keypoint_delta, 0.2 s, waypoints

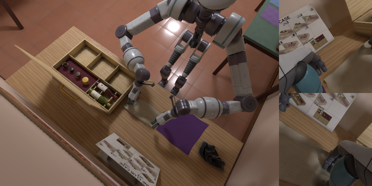R 64 1356 529, 0 100 -1, -58 0 -82, 32, tips 21 33 153, 30 86 155, 6 85 154. L 244 1295 350, -8 99 11, 79 -1 62, 70, tips 21 -13 153, 29 -103 155, 6 -103 155. Base. Camera 2197, 7 91 40, 100 -8 0

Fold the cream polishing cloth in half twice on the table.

R500501500507500510496500494t500492500i500501500m500504500 L500500500t500500500i500500500m500499500 B500500500
